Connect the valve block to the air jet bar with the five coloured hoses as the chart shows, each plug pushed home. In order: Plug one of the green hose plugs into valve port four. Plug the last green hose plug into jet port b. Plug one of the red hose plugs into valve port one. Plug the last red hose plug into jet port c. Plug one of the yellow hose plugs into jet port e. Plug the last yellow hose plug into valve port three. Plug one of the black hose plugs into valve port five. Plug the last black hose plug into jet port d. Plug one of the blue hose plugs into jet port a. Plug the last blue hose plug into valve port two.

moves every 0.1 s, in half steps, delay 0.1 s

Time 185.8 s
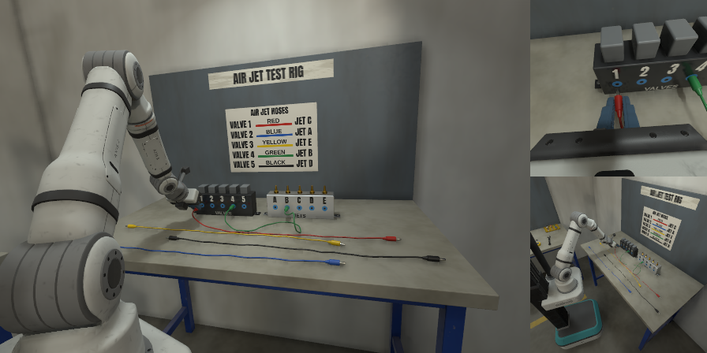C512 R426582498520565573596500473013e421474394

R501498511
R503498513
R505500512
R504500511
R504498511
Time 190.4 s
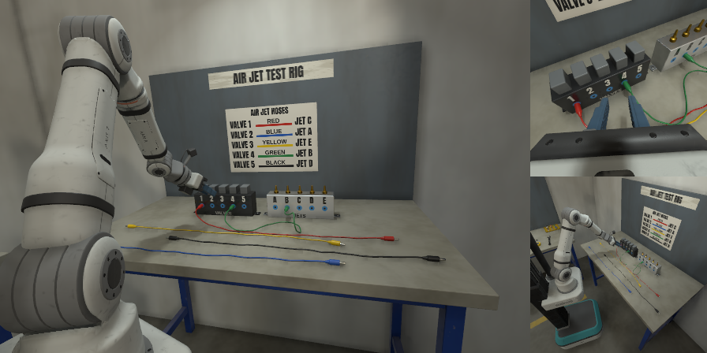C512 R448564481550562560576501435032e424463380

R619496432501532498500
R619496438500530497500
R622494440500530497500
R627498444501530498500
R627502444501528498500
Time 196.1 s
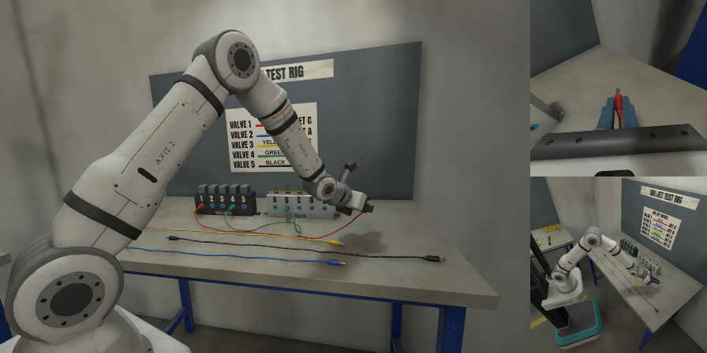C512 R573573442572549550557500418012e482477373

R437482539504450495500
R418486546501448498500
R401492551500448500500
R390500552496454505500
R386510553491460505500
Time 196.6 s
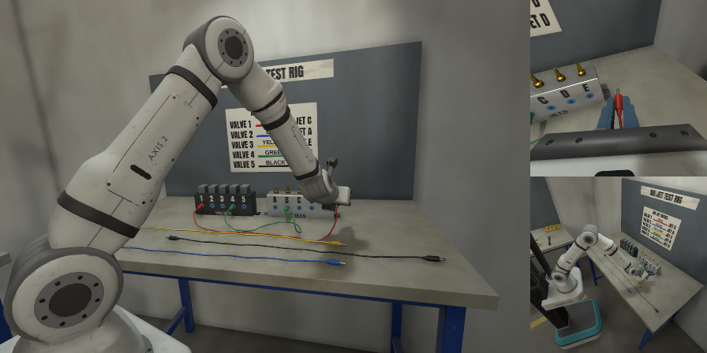C512 R552570453544547577587500450012e480473369

R386524556484466507500
R392532559481474508500
R411540554481482508500
R435544547482488506500
R465540533489494504500
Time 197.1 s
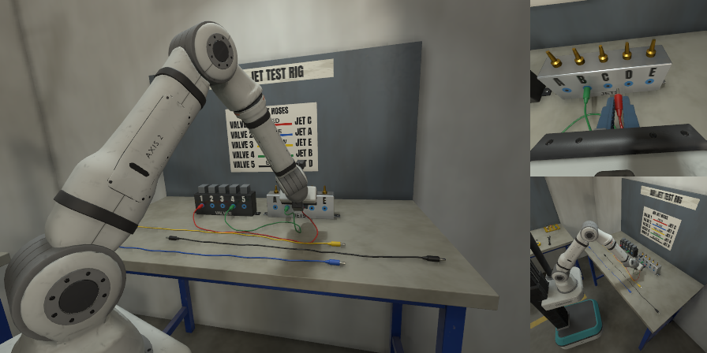C512 R526578467522561576596500472012e473472375

R485530521
R495516512
R499504504500500500500
hold
hold
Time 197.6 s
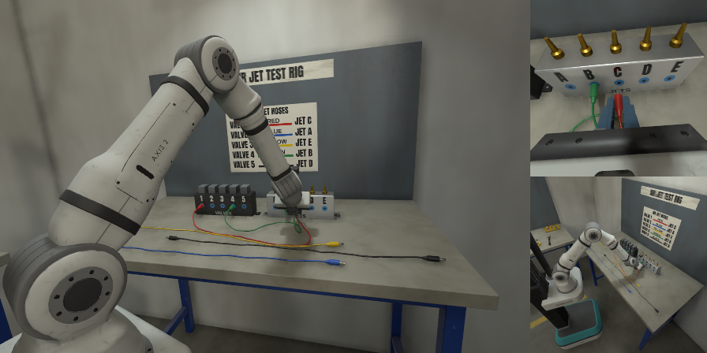C512 R522583472520564575597500474012e473476381

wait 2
R502498501
R506500505
R506500508
R505500509
R502498510
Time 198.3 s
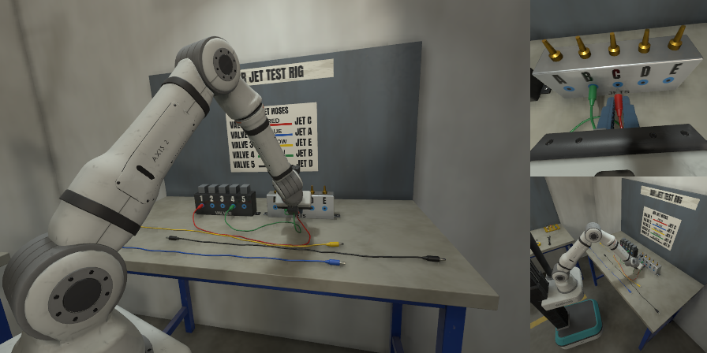C512 R523583473520564575597500474012e473476381

R502498510
R504498511
R504500511
R504500511
R505500512
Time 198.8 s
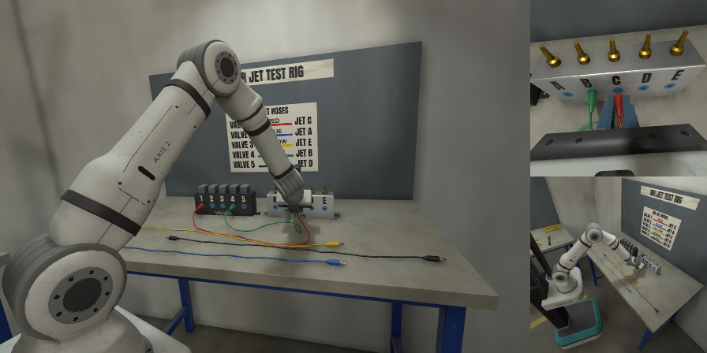C512 R524583475520564575597500474012e473477382

R504498514
R504498514
R506498515
R504498517
R504498517501500498500
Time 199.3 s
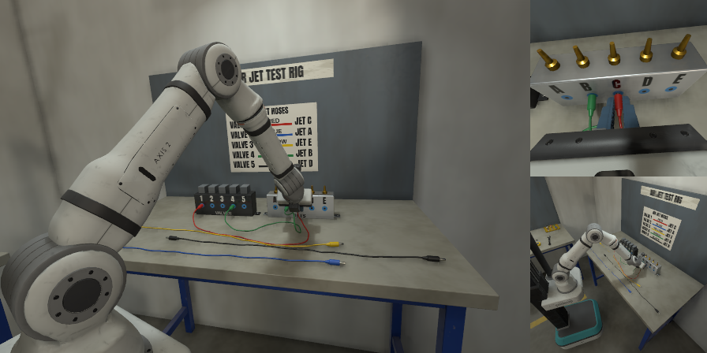C512 R525583477520564574597501474012e473478383

R504496517
R505496519
R502502501500500500500
R500498503
hold
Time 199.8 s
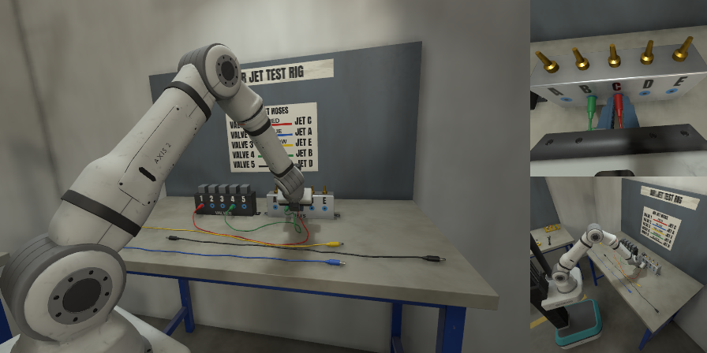C512 R525583478520565573597500474012e473478383

hold
hold
hold
R498498499503500500500
R498498496
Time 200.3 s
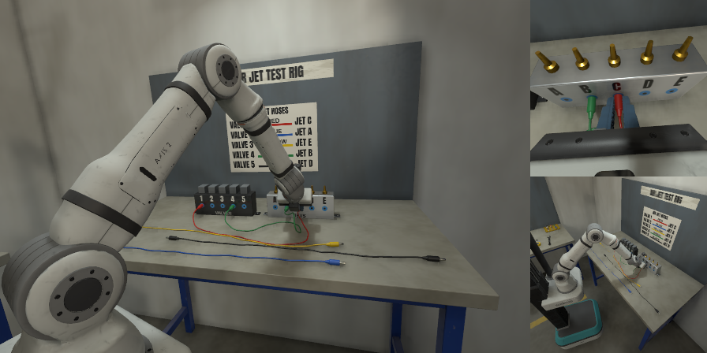C512 R525583478520565573597500474012e473478383

hold
hold
R498498499
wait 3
R498498499500500500514
R498498499500500500512
hold
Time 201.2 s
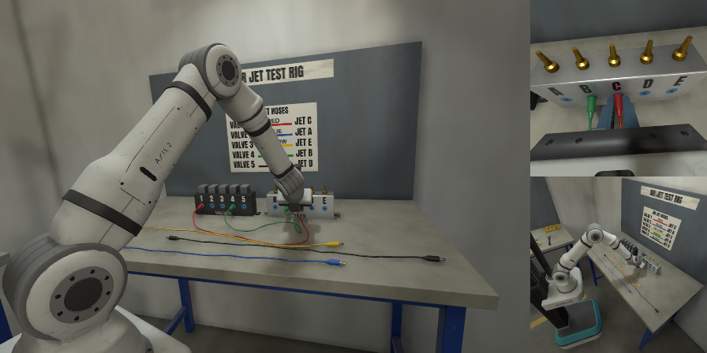C512 R525583478520564574597500474014e473478383

hold
R501494496500500500508
R499478486501504498500
R496458473504510498500
R490442458508518496500
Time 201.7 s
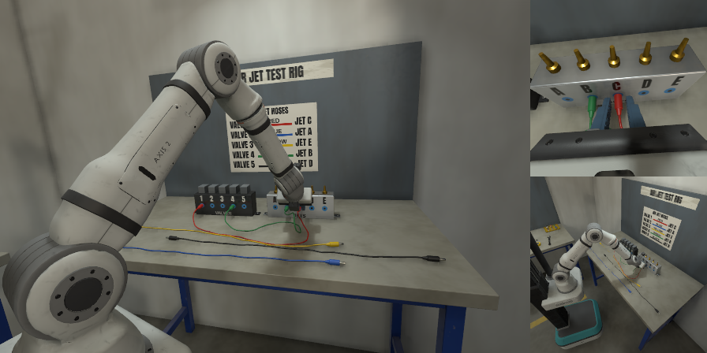C512 R525581476521564574596500473026e472476382

R491438448511528496500
R493444445512534495500
R499454442509536495500
R505466434509540495500
R507474425507544495500
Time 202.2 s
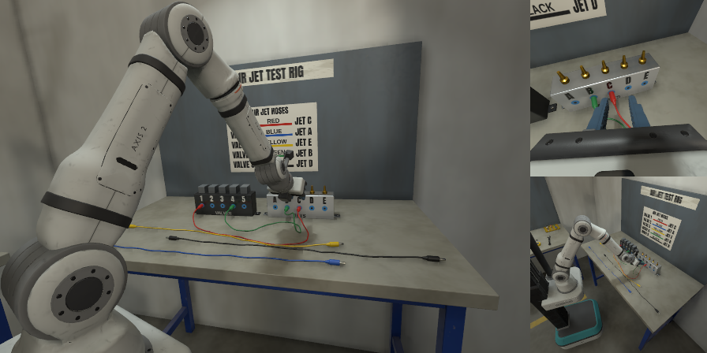C512 R523566463542556572586500450032e462464371

R509484417504550495500
R513492412501552498500
R519502412500554500500
R525508414497554503500
R528512419495554506500
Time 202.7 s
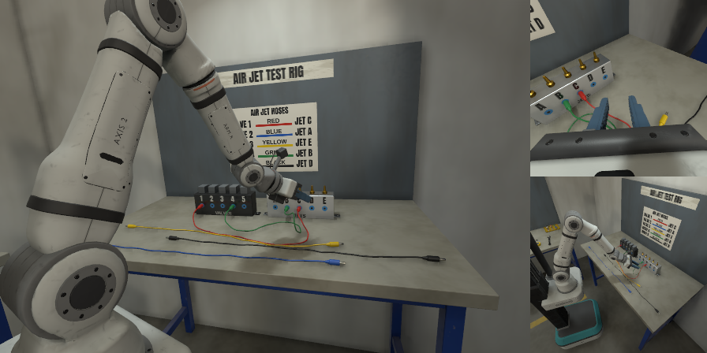C512 R526562441570552548556500417032e453459365

R530516429496554507500
R534526440497554510500
R537538455497552513500
R542548475499544514500
R538550492500532513500
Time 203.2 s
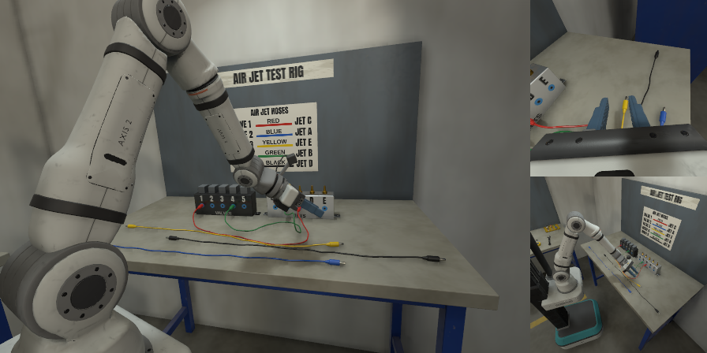C512 R534568423580560509512500401032e456461369

R528540500501520508500
R517524501501510506500
R509510502
hold
hold
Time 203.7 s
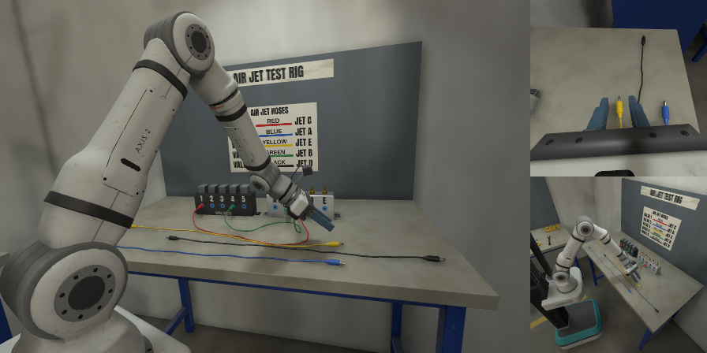C512 R540577422575566496495500400032e462467376

R498498499
R501504498
R506518499500502500500
R511536499
R511552499
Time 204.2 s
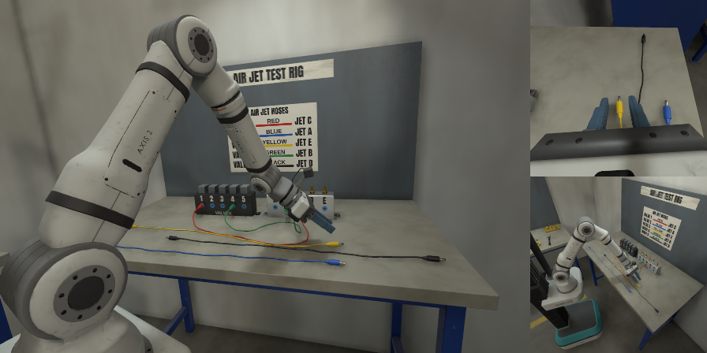C512 R541580422575566496494500400032e463468377

R510552498
R505542497
R503528497
R498514499
R500506500
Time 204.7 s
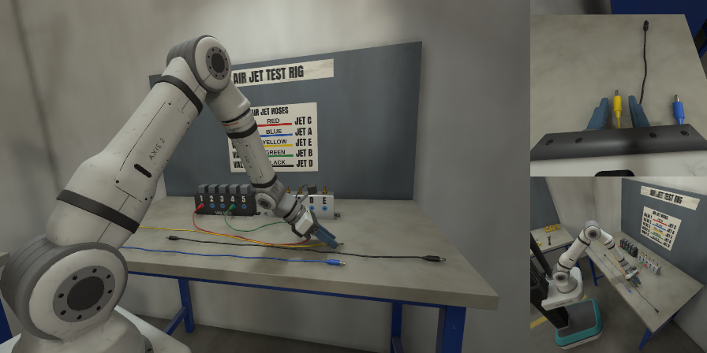C512 R543591422575566495494500400032e469475382

R500502500
hold
hold
R500498500500502500468
hold
hold
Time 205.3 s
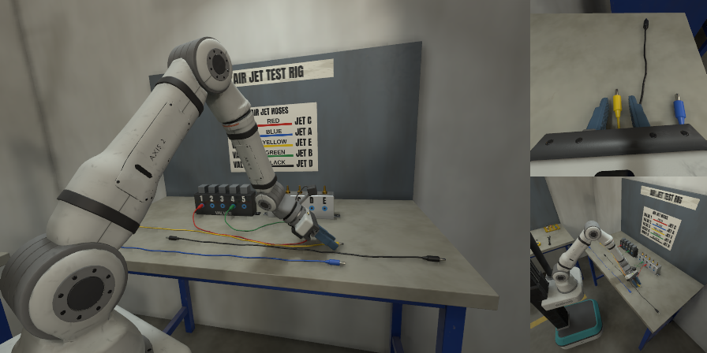C512 R543591422575566495494500400032e469475383

hold
hold
hold
hold
hold
R501482506498492499500
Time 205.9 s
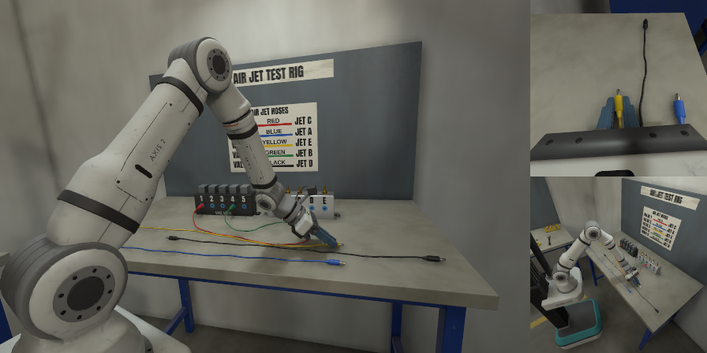C512 R543591422575566495493500400013e469475383

R500464516500484497500
R500454528501472496500
R502456541501458493500
R505462548502450491500
R503468549502448491500
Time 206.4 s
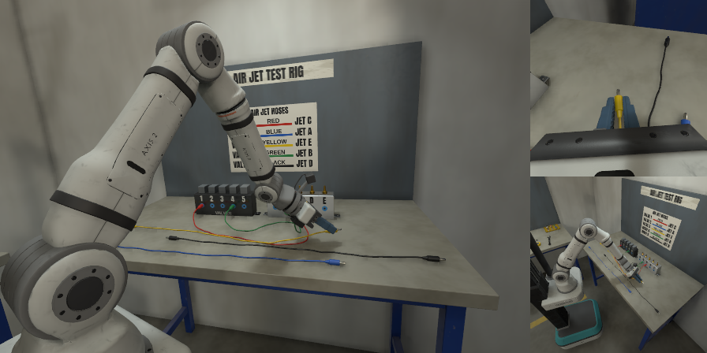C512 R544582429577562514518500402013e466470378

R503478549504448493500
R505484551505450494500
R503488549503450497500
R499490548501450498500
R499492546501452498500
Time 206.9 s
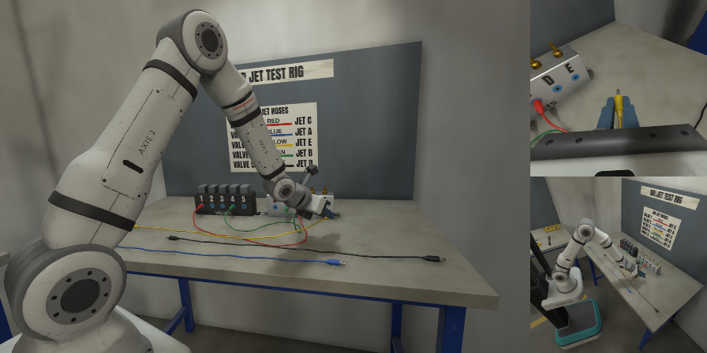C512 R545577442565558549560500420013e469468372

R499498546502456501500
R500502547500458503500
R501506545497458503500
R501510543495458503500
R501514540492460504500
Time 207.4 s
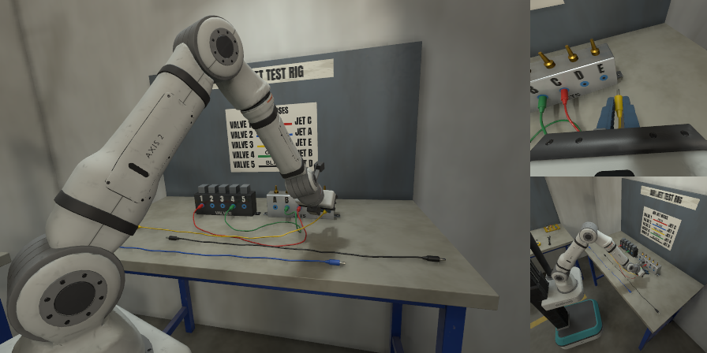C512 R544577455540559570587500450013e476471371

R499518538492466504500
R501520537492472504500
R504518532493482502500
R508514525494492501500
R504508514
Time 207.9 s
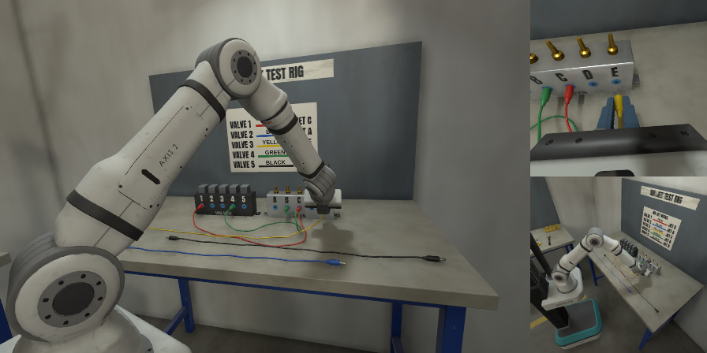C512 R545582464521565573596500473013e483479375

R502502504500498500500
hold
hold
hold
R499500504
R498502509
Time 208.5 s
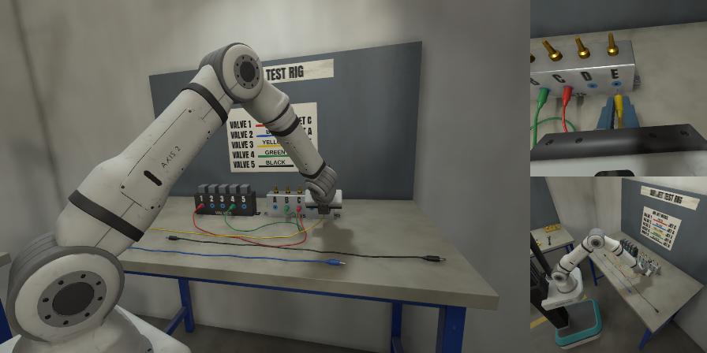C512 R546582465520565573597500474013e484481377

R500502510
R502500510
R502498510
R502500510
R502500510
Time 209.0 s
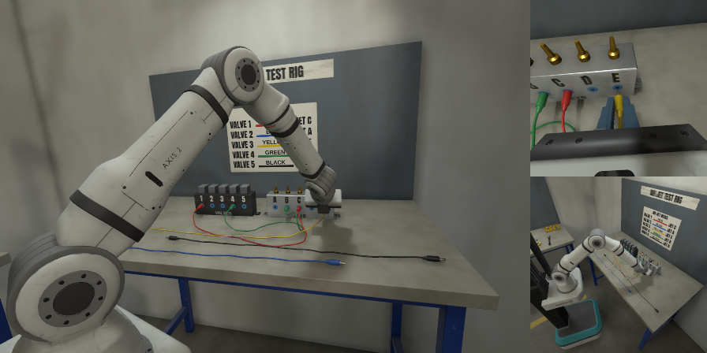C512 R546583468520565573597500474013e484482378

R501498511
R503498513
R504502514
R503502513
R504500511
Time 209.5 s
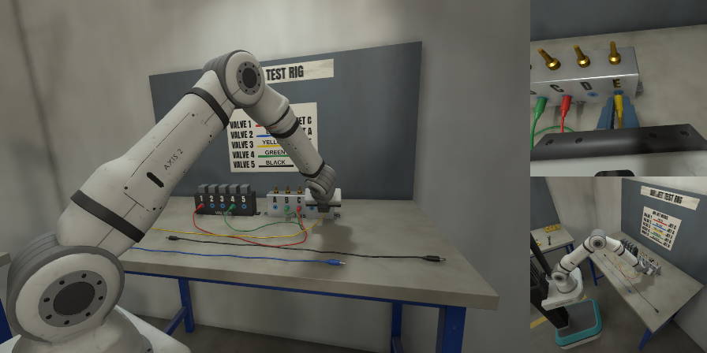C512 R547583470520565573597500474013e484483379

R504500514
R503500518
R505502519
R503502518
R499500502500500500500
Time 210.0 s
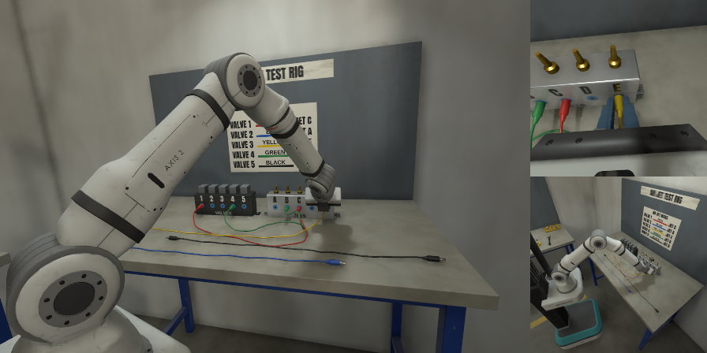C512 R547583472520566572596500474013e484484380

hold
R499502502503500500500
hold
hold
hold
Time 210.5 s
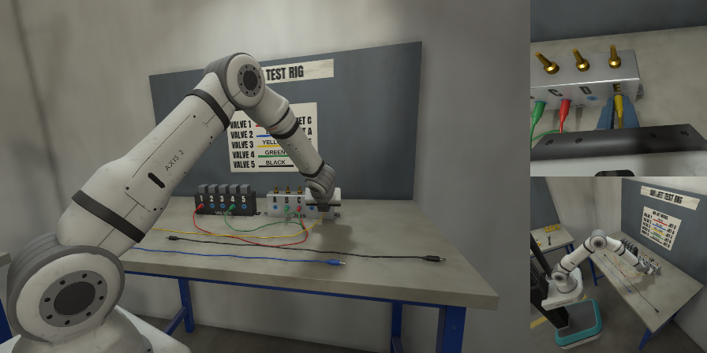C512 R547583472520565573596500473013e484484380

R498500499
R497500497
hold
hold
R500498500500500500500
hold
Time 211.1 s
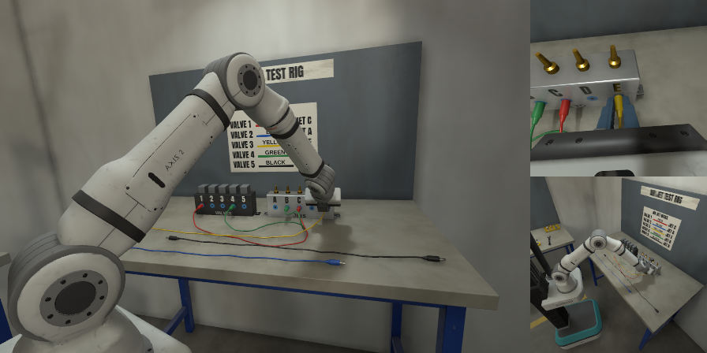C512 R547583472520565573596500473013e484483380

hold
hold
R498498499500500500515
R498498499500500500511
hold
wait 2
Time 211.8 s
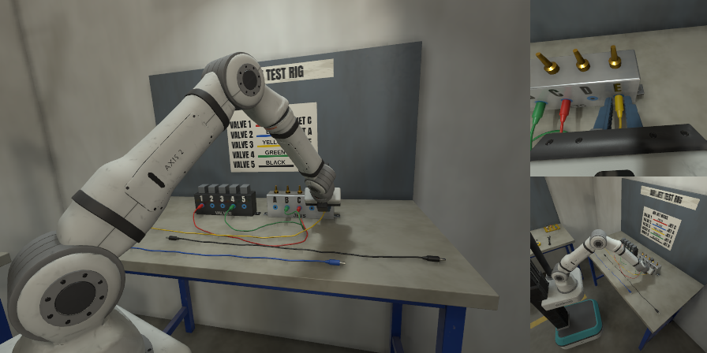C512 R547582472521565573596500473023e484483380

hold
R499494494500498500508
R494476485502496501500
R482454472502488501500
R462434461503472500500
R439432460504460498500
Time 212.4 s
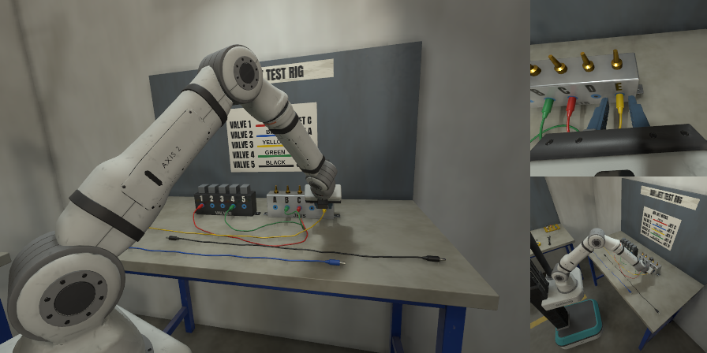C512 R545578469517565574597500477032e483480377

R409448469503454500500
R382464480503454500500
R370474491503458503500
R365480497502464501500
R362486500502466501500
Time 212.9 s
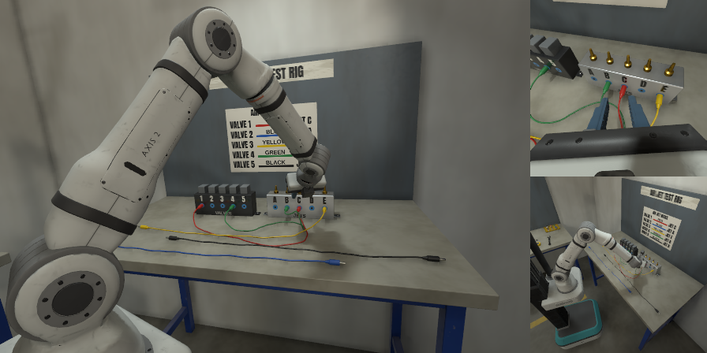C512 R520565462489562577599500515032e474469368

R359492501502468501500
R364496502502470501500
R366498506500470500500
R366500508500472500500
R367502510499472502500
